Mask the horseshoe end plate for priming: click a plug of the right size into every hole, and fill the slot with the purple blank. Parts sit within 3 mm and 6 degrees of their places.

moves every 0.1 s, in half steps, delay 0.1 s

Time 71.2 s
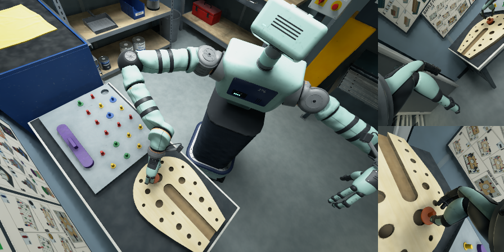C557 R486678300500600500466500406028t513519605i518560605m503560605e459608384 L627618278500600500571500571081t513510603i518411604m503410605e696620316

R498512504
R500512503
R501512502
R501510502
R501504502
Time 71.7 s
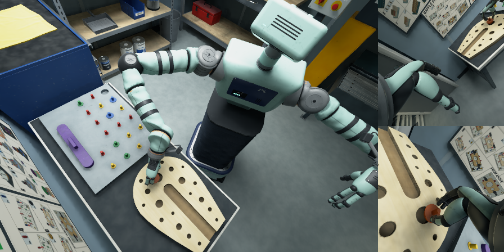C557 R486682301500600500466500406028t513519605i518560605m503560605e459611383 L627618278500600500571500571081t513510603i518411604m503410605e696620316

hold
hold
Rt500507500i500494500m500495500
hold
Ri500494500
Rt500505500i500494500m500495500
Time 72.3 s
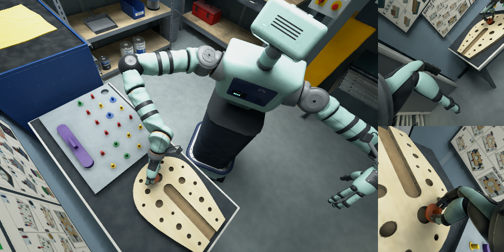C557 R486683301500600500466500406018t513525605i518555606m503556605e459611383 L627618278500600500571500571081t513510603i518411604m503410605e696620316

Rt500505500i500494500m500495500
Rt500505500i500494500m500495500
Rt500505500i500494500m500495500
Rt500501500i500496500m500495500
Ri500499499m500495500
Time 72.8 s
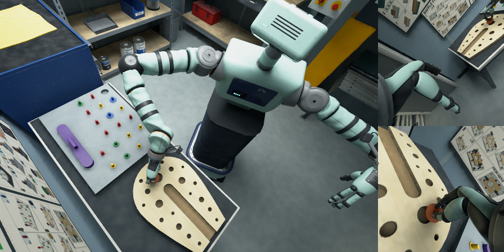C557 R486683301500600500466500406007t513529605i518549606m503550605e459611383 L627618278500600500571500571081t513510603i518411604m503410605e696620316

Rt500505498i500495498m500500499
Rt501511497i499493498m500500499
Rt501510497i499494498
hold
Rm500498499
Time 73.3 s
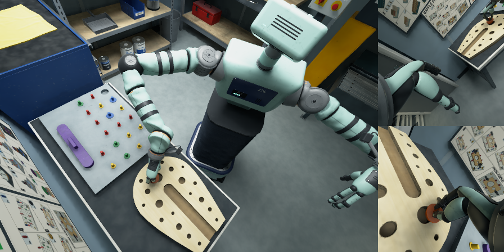C557 R486683301500600500466500406005t512530605i518547606m503549605e459611383 L627618278500600500571500571081t513510603i518411604m503410605e696620316

hold
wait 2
Ri500494498
Rm500497499
hold
Ri499494498
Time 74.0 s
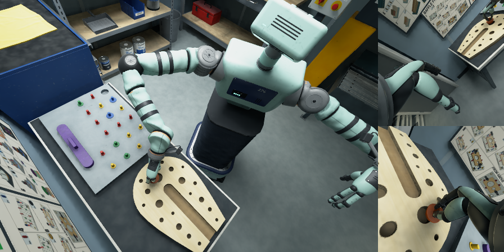C557 R486683301500600500466500406004t512531605i518546606m503549605e459611383 L627618278500600500571500571081t513510603i518411604m503410605e696620316

Rt501508498
hold
hold
Rt502509497
Ri499494498
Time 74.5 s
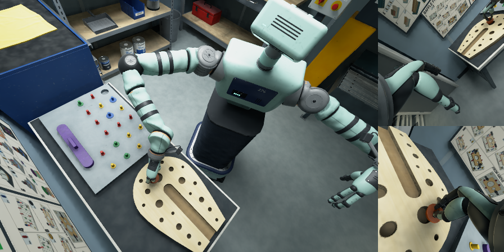C557 R486683301500600500466500406004t512531605i518546606m503548605e459611383 L627618278500600500571500571081t513510603i518411604m503410605e696620316

hold
Ri499493498
hold
hold
hold
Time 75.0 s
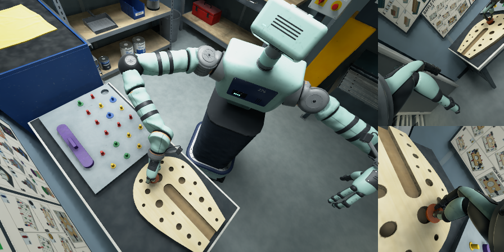C557 R486683301500600500466500406004t513531605i518546606m503549605e459611383 L627618278500600500571500571081t513510603i518411604m503410605e696620316

hold
hold
hold
hold
hold
hold
hold
hold
hold
hold
Rt501509497m501496498
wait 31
R500496503
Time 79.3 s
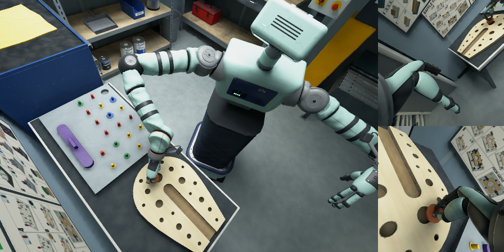C557 R486683301500600500466500406004t512531605i518546606m503548605e459611383 L627618278500600500571500571081t513510603i518411604m503410605e696620316

R500492503
R502490503
R507492505
R511494507
R513494507
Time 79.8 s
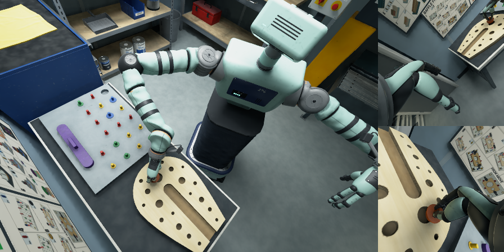C557 R487682301500600500466500406004t512531605i518546606m503548605e459611383 L627618278500600500571500571081t513510603i518411604m503410605e696620316

R515496506502500499500
R515496506
R511498507
R507500505
hold
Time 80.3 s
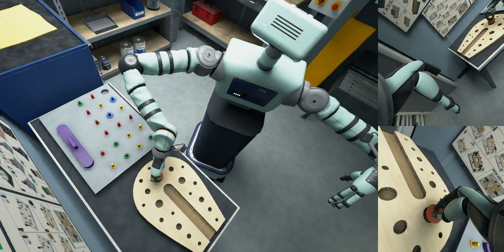C557 R490682303500600501466501406004t512531605i518546606m503548605e459611383 L627618278500600500571500571081t513510603i518411604m503410605e696620316

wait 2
R501498502
R502502499
R502504499
R500506500
R500508500
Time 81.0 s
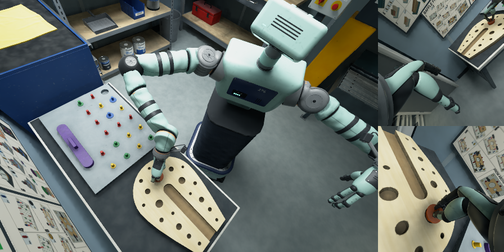C557 R491683302500600501466501406004t512531605i518546606m503548605e459612382 L627618278500600500571500571081t513510603i518411604m503410605e696620316

R500508500
R501506502
R502508503
R500506503
R500504503
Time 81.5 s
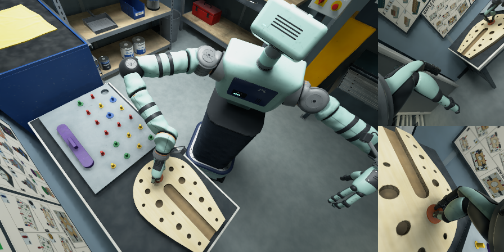C557 R491686302500600501466501406004t512531605i518545606m503548605e459614381 L627618278500600500571500571081t513510603i518411604m503410605e696620316

R501504502
Rt503509497i500495498
R503502500
R503502500
hold
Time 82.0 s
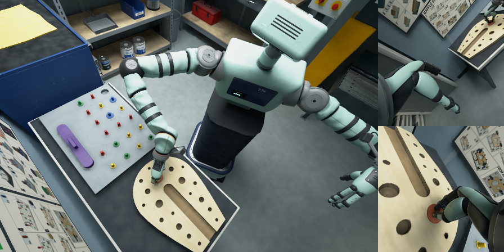C557 R491687302500600501466501406003t513531605i518544605m503548605e460614381 L627618278500600500571500571081t513510603i518411604m503410605e696621316

hold
R501500502t499508498i500499500
R501502502
R501504502
R500506503
Rt498506498i499496498
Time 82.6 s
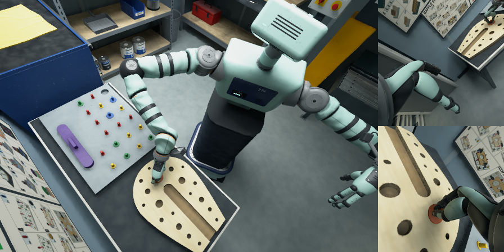C557 R491688302500600500466500406001t515533604i518543605m503549605e460615381 L627618278500600500571500571081t513510603i518411604m503410605e696621316

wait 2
R500500503
R500496503
R500492503t497506498m500495498
R501490504
hold
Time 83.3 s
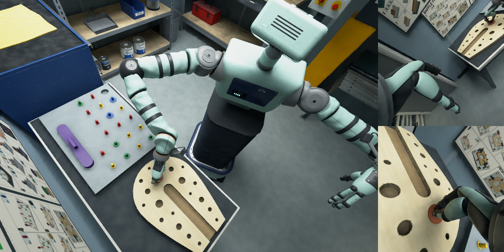C557 R491687302500600501466501406001t515532604i517542605m503549605e460614381 L627618278500600500571500571081t513510603i518411604m503410605e696621316

R500492503
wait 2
Rt497505498i500498499m501496498
Rt499502500i500499500m500498500
Rt500499500i500501500m500501500
Rt500499500i500501500m500501500
Rt500498500i500502500m500502500
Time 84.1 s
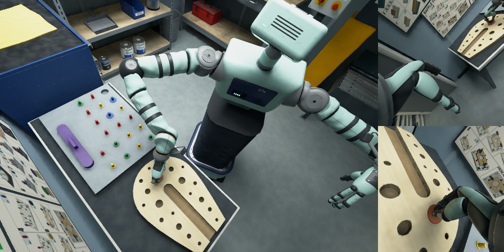C557 R491687302500600501466501406003t515531605i517543605m503551606e459614381 L627618278500600500571500571081t513510603i518411604m503410605e696620316

Rt500497500i500503500m500502500
Rt499494500i500509500m500505499
R500498503t499489500i500517500m500510499
Ri500516500m500507500
Rt499494500i500508501
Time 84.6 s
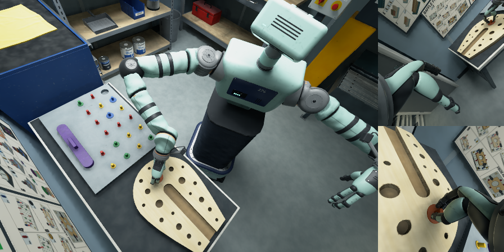C557 R491687302500600501466501406024t514522605i518558605m503559605e459614381 L627618278500600500571500571081t513510603i518411604m503410605e696620316

hold
hold
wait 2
R501488502
R501478502
R501470502
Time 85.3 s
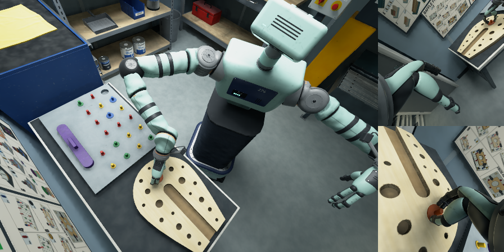C557 R491686302500600501466501406028t513519605i518560606m503560606e459614381 L627618278500600500571500571081t513510603i518411604m503410605e696620316

R498462504
R486454518500502500500e495468519
R476452534500506500500e491464537
R464464554500510500500e487472558
R452478571500512500500e489474570
